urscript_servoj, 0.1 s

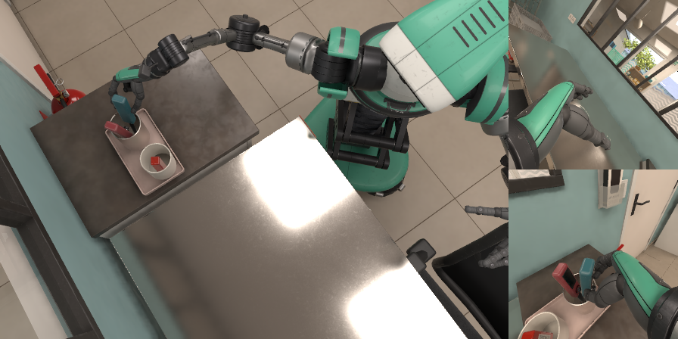R joints 145 118 -84 102 46 -88 81, 327 -745 160, 62 -15 -77, -21 -98 2, 29, tips 15 25 124, 23 70 125, 6 69 125, -10 43 56, -22 42 51. L joints 60 38 1 131 60 -78 99, 522 144 281, 35 -92 -18, -93 -36 2, 96, tips 15 12 123, 21 -106 124, 4 -106 125, -13 -107 122, -28 -104 102. Torso joints 133. Camera 705 -310 1194, -25 -6 -97, -19 98 -1
servoj([2.5379, 2.0616, -1.4748, 1.7782, 0.8067, -1.5349, 1.4209]) # right
rq_move(177) # right
set_thumb([0.015, 0.025, 0.124]) # right
set_index([0.023, 0.070, 0.125]) # right
set_middle([0.006, 0.069, 0.125]) # right
set_ring([-0.010, 0.043, 0.056]) # right
set_little([-0.022, 0.042, 0.051]) # right
servoj([1.0469, 0.6592, 0.0247, 2.2866, 1.0422, -1.3559, 1.7224]) # left
rq_move(0) # left
set_thumb([0.015, 0.012, 0.123]) # left
set_index([0.021, -0.106, 0.124]) # left
set_middle([0.004, -0.106, 0.125]) # left
set_ring([-0.013, -0.107, 0.122]) # left
set_little([-0.028, -0.104, 0.102]) # left
set_torso([0.133])

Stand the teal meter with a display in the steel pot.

servoj([2.5372, 2.0708, -1.4771, 1.7841, 0.8081, -1.5306, 1.4211]) # right
rq_move(214) # right
set_thumb([0.015, 0.027, 0.123]) # right
set_index([0.023, 0.069, 0.125]) # right
set_middle([0.006, 0.068, 0.125]) # right
set_ring([-0.011, 0.043, 0.056]) # right
set_little([-0.022, 0.042, 0.050]) # right
